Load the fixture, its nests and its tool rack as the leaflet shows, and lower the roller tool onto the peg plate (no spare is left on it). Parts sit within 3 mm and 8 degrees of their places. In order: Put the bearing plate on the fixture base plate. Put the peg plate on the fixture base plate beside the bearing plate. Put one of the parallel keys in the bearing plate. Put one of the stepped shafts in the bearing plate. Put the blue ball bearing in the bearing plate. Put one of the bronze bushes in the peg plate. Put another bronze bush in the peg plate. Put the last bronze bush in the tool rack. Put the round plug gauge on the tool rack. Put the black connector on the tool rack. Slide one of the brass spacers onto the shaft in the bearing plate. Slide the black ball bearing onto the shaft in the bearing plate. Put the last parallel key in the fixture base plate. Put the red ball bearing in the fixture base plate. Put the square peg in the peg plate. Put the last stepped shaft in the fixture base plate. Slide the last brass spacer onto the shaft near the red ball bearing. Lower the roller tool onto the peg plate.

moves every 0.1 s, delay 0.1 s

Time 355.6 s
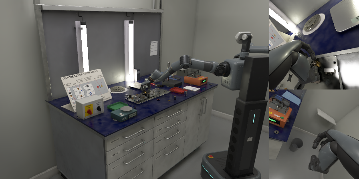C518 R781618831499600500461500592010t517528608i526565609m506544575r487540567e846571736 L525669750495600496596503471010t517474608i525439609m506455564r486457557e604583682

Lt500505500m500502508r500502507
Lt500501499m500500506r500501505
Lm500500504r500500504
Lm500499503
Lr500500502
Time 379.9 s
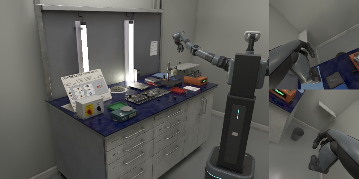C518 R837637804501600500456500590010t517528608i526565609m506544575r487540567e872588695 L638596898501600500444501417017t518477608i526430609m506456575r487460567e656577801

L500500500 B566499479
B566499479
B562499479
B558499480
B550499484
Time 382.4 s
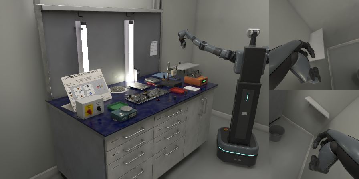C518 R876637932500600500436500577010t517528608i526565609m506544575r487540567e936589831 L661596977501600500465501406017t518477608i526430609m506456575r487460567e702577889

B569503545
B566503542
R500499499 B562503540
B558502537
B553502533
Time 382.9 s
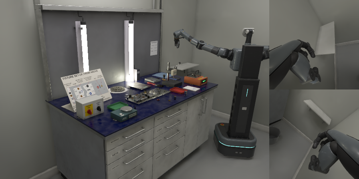C518 R864637977500600500424500565010t517528608i526565609m506544575r487540567e940589888 L644596986501600500481501402017t518477608i526430609m506456575r487460567e699577906

B547502530
B540502527
L500499498 B533501520
L500499498 B526501514
R501499498 L501499499 B518501510
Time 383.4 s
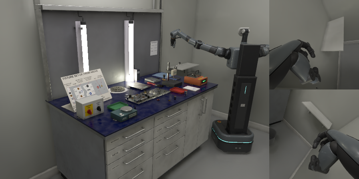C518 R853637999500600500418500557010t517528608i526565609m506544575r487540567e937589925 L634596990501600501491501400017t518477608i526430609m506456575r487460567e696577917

B510501506
R501499498
R501498497500501500500
hold
R500500500
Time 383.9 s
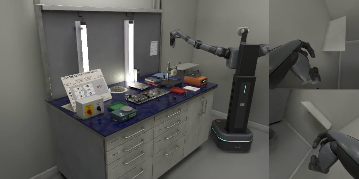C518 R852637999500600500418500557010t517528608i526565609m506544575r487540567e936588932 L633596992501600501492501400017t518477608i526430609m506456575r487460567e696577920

hold
hold
hold
L501499499
hold
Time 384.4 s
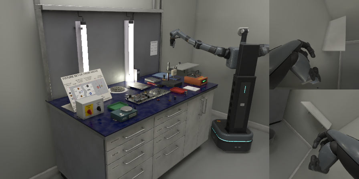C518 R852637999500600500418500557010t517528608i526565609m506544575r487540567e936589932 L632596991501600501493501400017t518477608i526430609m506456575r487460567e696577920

hold
L493519490498499506500t500495500i500505500
L486538479497499512500
L484544472496499514500
L484541471496498514500i500503500
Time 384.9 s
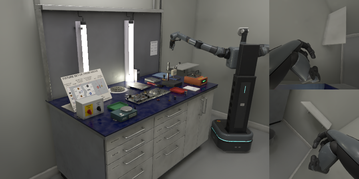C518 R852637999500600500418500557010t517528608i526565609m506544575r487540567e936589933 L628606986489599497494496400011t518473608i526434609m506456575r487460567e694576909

L485539473496498514500t500499500
L484536474495498514500t500501500i500501500e506488477
L483533473495498513500t500499499i500503499m500500499r500500499
L482530472496498513500t500499500i500500501m500500501r500500501
L482528471495497512500t500498499i500502499m500501500r500500499
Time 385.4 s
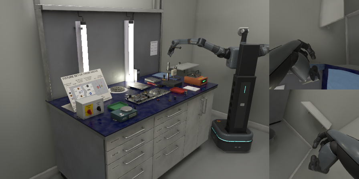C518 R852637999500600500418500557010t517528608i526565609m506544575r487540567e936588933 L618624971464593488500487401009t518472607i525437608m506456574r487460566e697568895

L483526472495497512500t499499500i500499500m500500501r500500501
L483524473496497511500i500499500
L483522473496497510500
L482520472496496510500
L482519472497496509500
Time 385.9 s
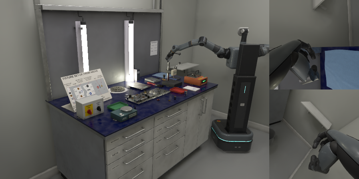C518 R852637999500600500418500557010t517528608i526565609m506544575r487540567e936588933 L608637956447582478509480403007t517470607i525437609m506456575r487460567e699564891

L482518472498496508500
L483517473498495507500
L483515473498495506500
L484512475498496505500
L490507484499497504500
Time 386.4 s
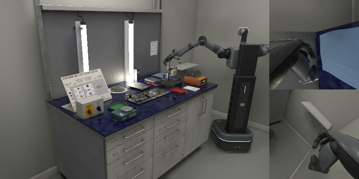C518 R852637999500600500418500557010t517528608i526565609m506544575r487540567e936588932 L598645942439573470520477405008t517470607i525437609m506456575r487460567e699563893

hold
hold
hold
L499506496502500500500
L496513490505499500500
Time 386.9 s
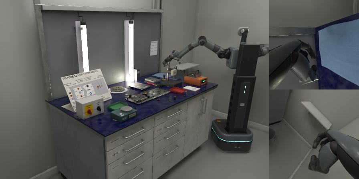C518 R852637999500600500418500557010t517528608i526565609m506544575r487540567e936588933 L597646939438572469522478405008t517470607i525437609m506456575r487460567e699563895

L491519480509498499500
L486520472511497499500e495510506
L481518466511496500500
L477516461510495500500
L474512461510493500500
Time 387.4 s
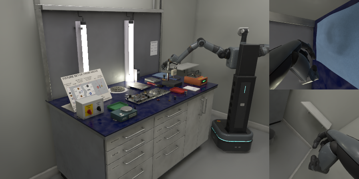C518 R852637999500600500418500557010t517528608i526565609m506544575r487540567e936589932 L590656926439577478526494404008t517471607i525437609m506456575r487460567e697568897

L472512460508492500500
L472513462507490501500
L474514465506488501500
L478517471505487500500
L483520477505487499500
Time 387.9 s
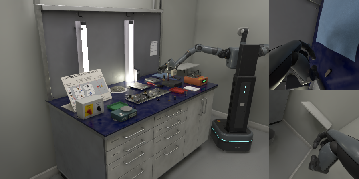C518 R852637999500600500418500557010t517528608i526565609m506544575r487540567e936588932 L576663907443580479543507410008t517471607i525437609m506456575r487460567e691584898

L489519486504488499500
L494515494502491500500
L498509498
L500503500500498500500
hold
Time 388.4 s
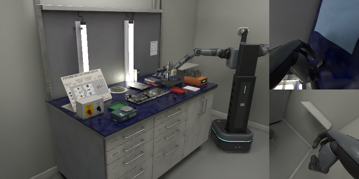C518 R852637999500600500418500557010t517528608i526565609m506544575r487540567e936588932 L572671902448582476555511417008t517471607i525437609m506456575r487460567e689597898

hold
L498504498500502501500
L497509497500504501500
L498510497
L499507499
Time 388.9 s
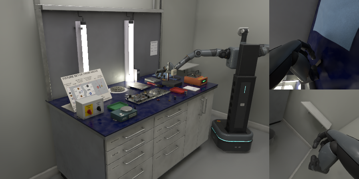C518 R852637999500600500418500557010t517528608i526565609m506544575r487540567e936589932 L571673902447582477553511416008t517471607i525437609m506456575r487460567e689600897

L500504499500501500500
L500503500
hold
L500500500
hold
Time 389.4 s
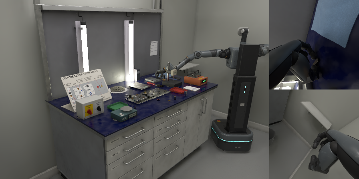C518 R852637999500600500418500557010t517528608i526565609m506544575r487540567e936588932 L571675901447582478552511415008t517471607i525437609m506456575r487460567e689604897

hold
Lt501498500i500503500
Lt500496500i499505500
hold
Lt500497500i500505500
Lt500498500i499505500
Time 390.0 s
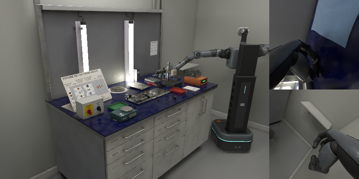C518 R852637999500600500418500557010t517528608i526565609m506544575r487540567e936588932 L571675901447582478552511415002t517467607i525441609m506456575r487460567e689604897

Lt500498500i499505500
Lt500497500i500503500
Lt501500499i500501498m500500499r500500499
Lt501497498i500503497m500500497r500500497
Lt502495497i500506496
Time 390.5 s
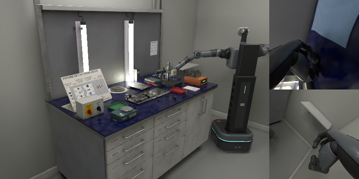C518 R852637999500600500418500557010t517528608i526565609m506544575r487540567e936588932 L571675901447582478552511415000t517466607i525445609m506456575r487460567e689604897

Lm500500497r500500497
L500498500t501493497i499506497m500500497r500500497
L500495500i499507497m500500497r500500497
L500492500m500500497r500500497
L500490500t501494498i499506497m500500497r500500497
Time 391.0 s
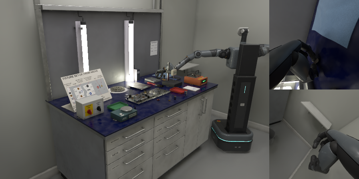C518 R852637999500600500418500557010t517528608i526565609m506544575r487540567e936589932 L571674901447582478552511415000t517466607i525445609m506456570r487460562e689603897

L500487500t501496499i500503498m500500497
L501487501t501497499m500500497r500499498
L501491501
L500497500r500499499
Li500503499r500499500
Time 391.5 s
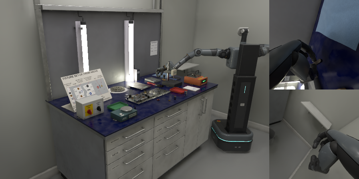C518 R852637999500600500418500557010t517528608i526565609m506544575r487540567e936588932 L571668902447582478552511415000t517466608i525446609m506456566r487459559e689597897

hold
L500498500500499500500
L503490505498498500500t501496498
L505481510496497500500
L508477513495496499500t501495498i500504498
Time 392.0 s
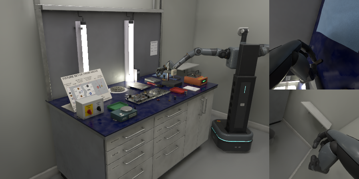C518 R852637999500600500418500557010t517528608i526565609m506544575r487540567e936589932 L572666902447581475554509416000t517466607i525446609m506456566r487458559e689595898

L512478515494496498500i500505497r500500499
L515478518494497498500t501494498i500506497m500499499
L516479519495497498500t501493497m500499498r500499498
L514482517496497498500t501492497i499507496
L513487514497498498500t501491496i499508495
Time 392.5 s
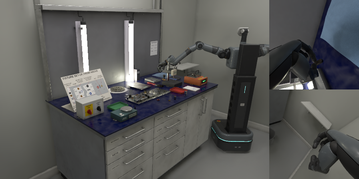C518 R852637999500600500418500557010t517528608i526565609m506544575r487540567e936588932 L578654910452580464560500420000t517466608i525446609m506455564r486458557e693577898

L512489513498499498500t501493497i499507496
L514488515498499498500t501496498i500504498
L519484520498498498500m500500501r500500501
L525481525498498498500r500501501
L528479527498499497500t501495498i500505497
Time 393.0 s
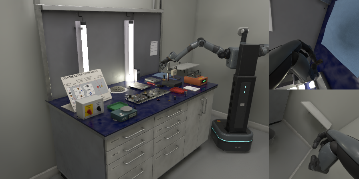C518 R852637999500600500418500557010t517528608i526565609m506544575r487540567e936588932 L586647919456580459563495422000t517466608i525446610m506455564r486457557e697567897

L528480528498500496500t501494497i500506496
L529481529498500496500t501493497m500500499r500499499
L529481530499500496500t501492496i499507495
L530480531500501496500i499508495
L531480531501501495500
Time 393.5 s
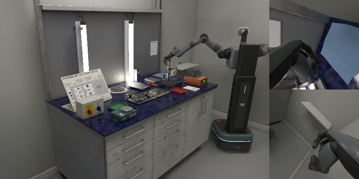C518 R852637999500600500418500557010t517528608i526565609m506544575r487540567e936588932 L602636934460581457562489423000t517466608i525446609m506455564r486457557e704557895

L531481531501501495500
L530482532502502495500
L530482532503503495500
L530482531503503495500
L530481531504502495500
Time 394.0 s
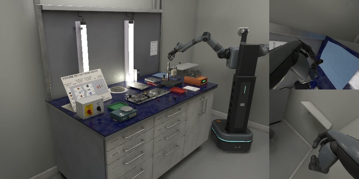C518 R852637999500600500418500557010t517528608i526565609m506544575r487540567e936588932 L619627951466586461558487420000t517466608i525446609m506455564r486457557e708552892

L530482531505503494500i499507496
L529483530505503494500t501495497i500505497
L528483529505503494500t501496498i500504498
L527483528506503494500m500500501
L526484527506504494500r500501501
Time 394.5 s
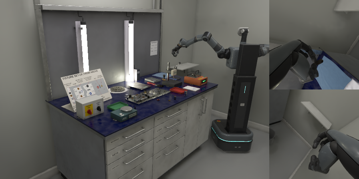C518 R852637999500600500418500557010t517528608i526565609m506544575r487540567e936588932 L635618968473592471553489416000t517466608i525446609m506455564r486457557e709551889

L524484527507504494500m500501502
L519487522506503494500
L510493512
hold
hold
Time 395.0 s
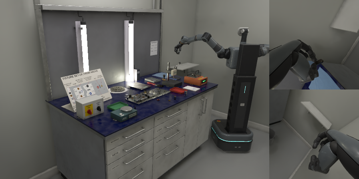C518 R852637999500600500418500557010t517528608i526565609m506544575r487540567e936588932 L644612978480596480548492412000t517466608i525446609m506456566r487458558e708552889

hold
B500500500
B497500499
B493500497
B489500496
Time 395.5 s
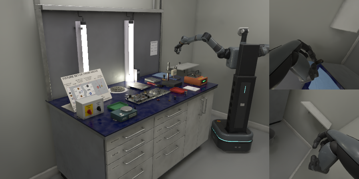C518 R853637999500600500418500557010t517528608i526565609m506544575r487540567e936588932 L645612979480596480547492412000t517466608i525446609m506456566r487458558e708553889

B484500497
B480500497
B476500497
B472500497
B468499496
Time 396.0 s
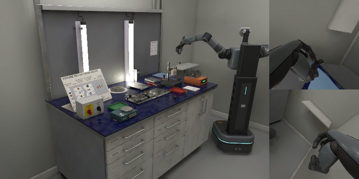C518 R858637994500600500421500561010t517528608i526565609m506544575r487540567e938588917 L649612976479596481543492410000t517466608i525446609m506456566r487458558e708553884

B464499496
B461499493
B457499488
B453499485
B450499483
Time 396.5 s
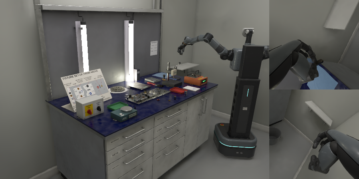C518 R862637971500600500424500565010t517528608i526565609m506544575r487540567e939588891 L653612964478596482538492408000t517466608i525446609m506456566r487458558e707553870

B447499480
L500499499 B444499477
R500499499 B441500474
L501500500 B438500472
R501500499 B436500470
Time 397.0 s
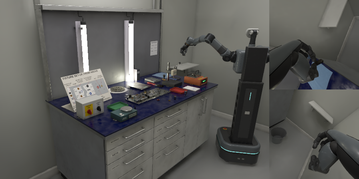C518 R868637937500600500429500571010t517528608i526565609m506544575r487540567e937588853 L658612947477596484531492405000t517466608i525446609m506456566r487458558e704553849

B434500470
B432501467
B430501467
B428501467
B426501467
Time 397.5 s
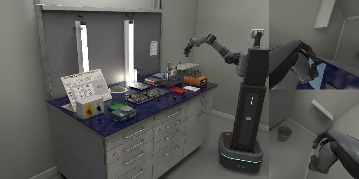C518 R871637895500600500438500578010t517528608i526565609m506544575r487540567e931588804 L664612928475596487520492402000t517466608i525446609m506456566r487458558e699553826

B425502465
B425502465
B424502466
B424502467
B423502466
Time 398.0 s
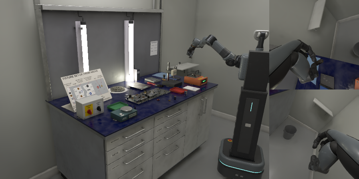C518 R870637847500600500448500585010t517528608i526565609m506544575r487540567e918588750 L668612906473596490508492401000t517466608i525446609m506456566r487458558e691553801

B423502467
B423502467
B424503466
B425503466
B426503468
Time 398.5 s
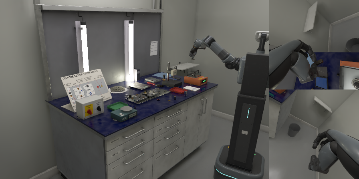C518 R862637800500600500459500591010t517528608i526565609m506544575r487540567e898588697 L670612883472596494495492400000t517466608i525446609m506456566r487458558e679553776

B427502471
B428502471
B430502470
B432502470
B435502472
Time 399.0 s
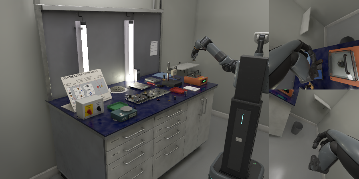C518 R849637756500600500470500595010t517528608i526565609m506544575r487540567e872588650 L668612861472596497484492402000t517466608i525446609m506456566r487458558e664553754

B437502474
R500500501 B439502474
B442502476
B445502477
B448501479
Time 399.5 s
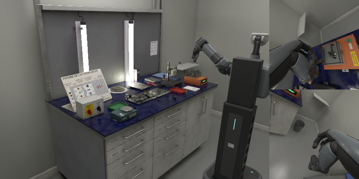C518 R835637721500600500480500598010t517528608i526565609m506544575r487540567e846588612 L665612844472596500474492404000t517466608i525446609m506456566r487458558e650553737

L500500501 B451501481
B455501482
B458501481
R500500501 B462501483
B465501486
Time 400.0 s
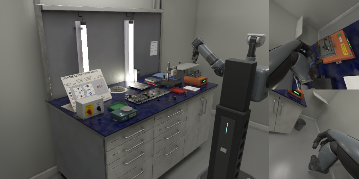C518 R821637695500600500487500599010t517528608i526565609m506544575r487540567e824588585 L660612830472596502467492406000t517466608i525446609m506456566r487458558e638553724

B469501488
B473501490
B478501492
R501501501 B482500494
B486500495
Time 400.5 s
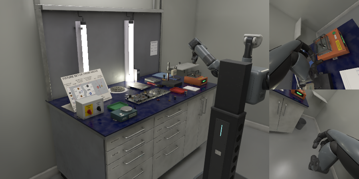C518 R812637681500600500491500600010t517528608i526565609m506544575r487540567e809588569 L657612822472596503463492408000t517466608i525446609m506456566r487458558e630553717

B490500494
B495500495
L500500500 B497500499
B494500508
B488500522
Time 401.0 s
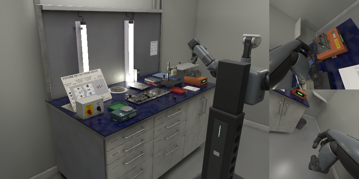C518 R810637678500600500492500600010t517528608i526565609m506544575r487540567e805589565 L656612820472596503462492408000t517466608i525446609m506456566r487458558e627552715

B480500538
R496497499 L494499498t501495498i500505497r500500501 B473499552
Lt501496498i500504497 B467498563
R497499500 B463498571
R499500500 L499499499 B459497576
